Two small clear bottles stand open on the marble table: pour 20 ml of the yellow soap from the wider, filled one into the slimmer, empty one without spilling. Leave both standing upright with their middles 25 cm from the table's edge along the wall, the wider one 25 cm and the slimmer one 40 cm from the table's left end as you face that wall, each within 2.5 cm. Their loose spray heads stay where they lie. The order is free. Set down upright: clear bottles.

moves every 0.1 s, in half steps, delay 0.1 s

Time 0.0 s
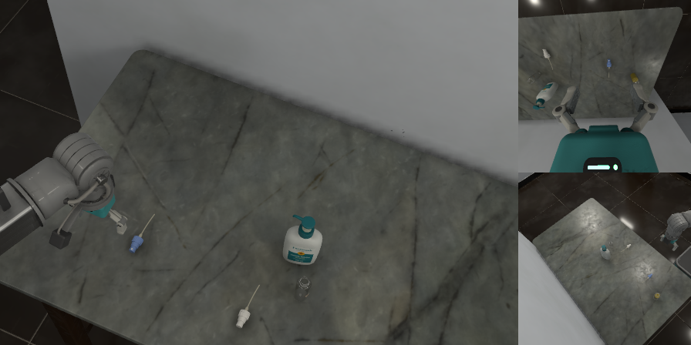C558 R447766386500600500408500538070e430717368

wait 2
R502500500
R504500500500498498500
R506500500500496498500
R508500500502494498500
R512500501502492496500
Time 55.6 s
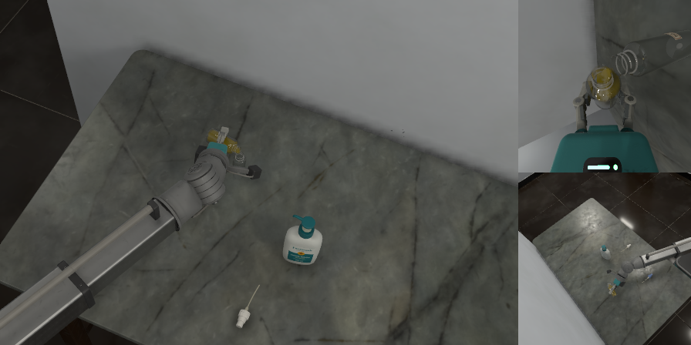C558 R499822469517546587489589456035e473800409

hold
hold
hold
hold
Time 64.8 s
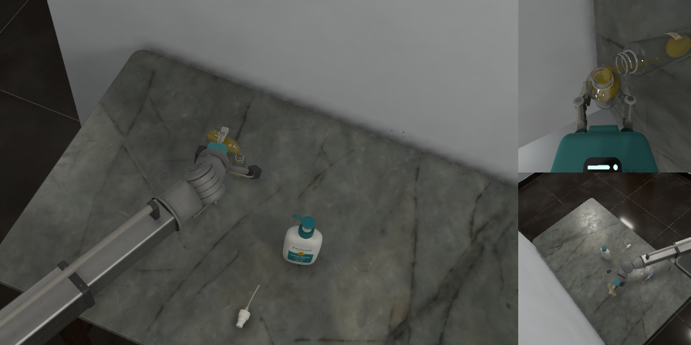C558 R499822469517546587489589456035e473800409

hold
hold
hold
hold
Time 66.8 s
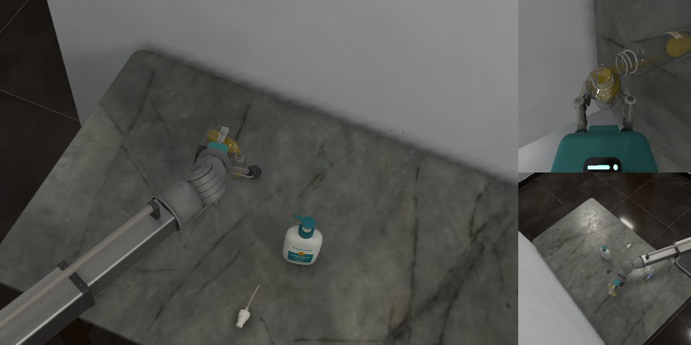C558 R499822469517545587488589456035e473800409

R500498498502500502500
R502498498502500504500
hold
R500498500502500502500
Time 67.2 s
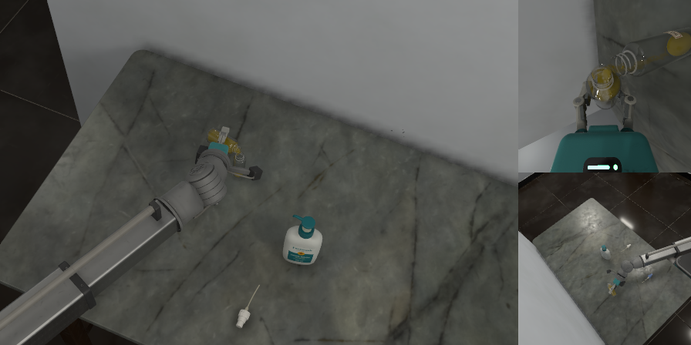C558 R500822469516545588486589457035e474800409

R500496500502500502500
R500496498502500504500
hold
R500498500
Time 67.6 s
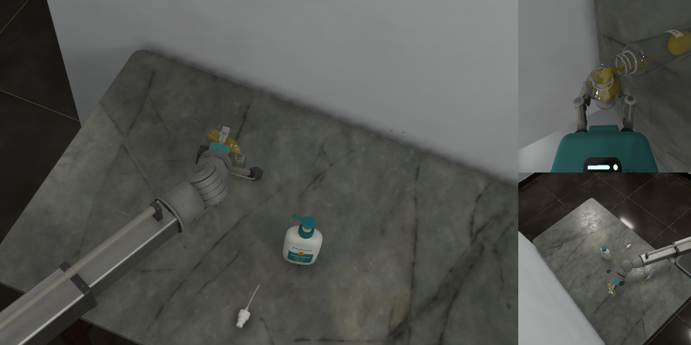C558 R500821469515544589484589458035e474800408

hold
R500498500500500502500
hold
hold
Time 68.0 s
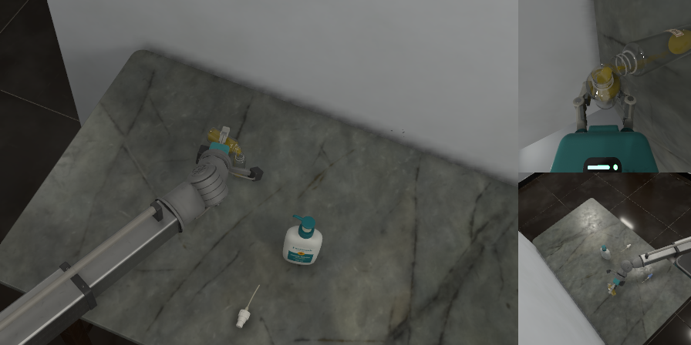C558 R500821469514544589483589459035e474800408

hold
hold
hold
hold
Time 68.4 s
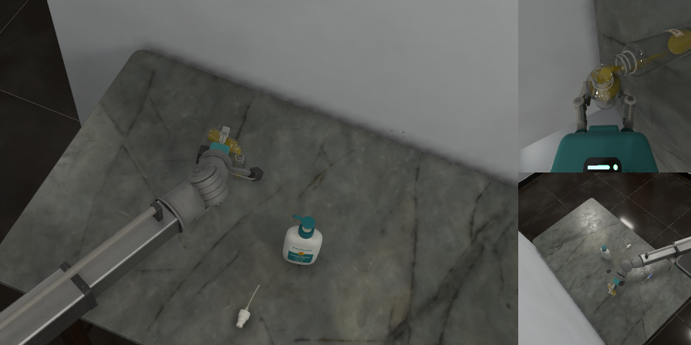C558 R500821469514544589483589459035e475800408

hold
hold
hold
hold
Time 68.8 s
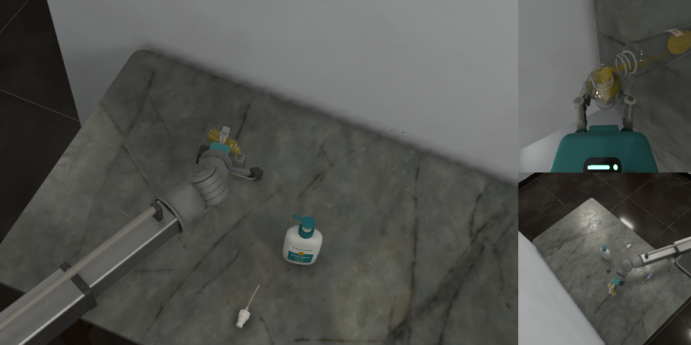C558 R500821469514544589483589459035e475800408

hold
hold
hold
hold
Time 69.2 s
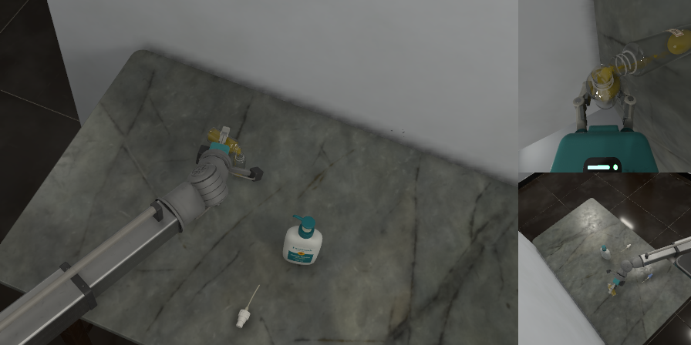C558 R500821469514544589483589459035e475800408

hold
hold
hold
hold
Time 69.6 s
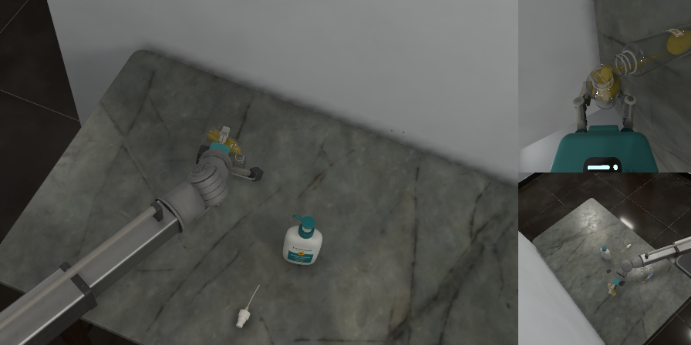C558 R500821469514544589483589459035e475800408

hold
hold
hold
hold
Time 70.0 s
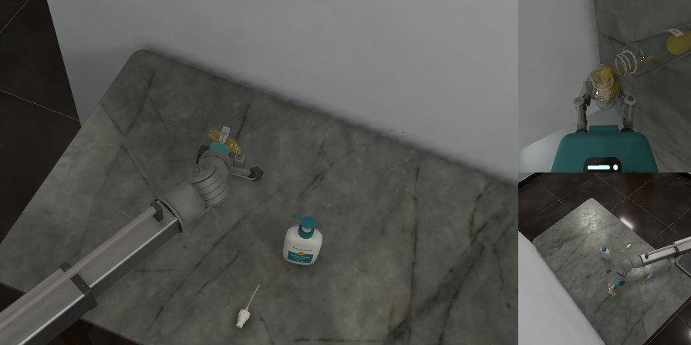C558 R500821469514544589483589459035e475800408

hold
hold
hold
hold
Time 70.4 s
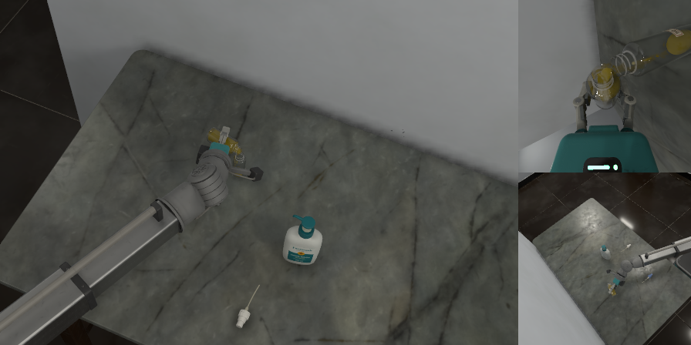C558 R500821469514544589483589459035e475800408

hold
hold
hold
hold
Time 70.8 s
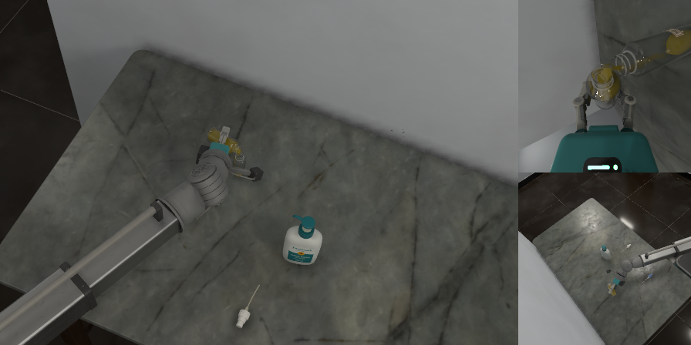C558 R500821469514544589483589459035e475800408

hold
hold
hold
hold
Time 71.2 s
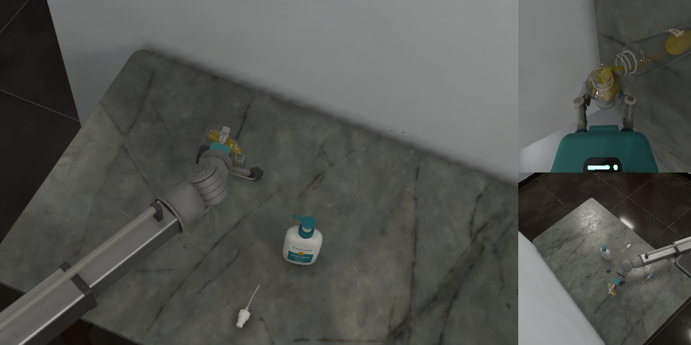C558 R500821469514544589483589459035e475800408

hold
hold
hold
hold
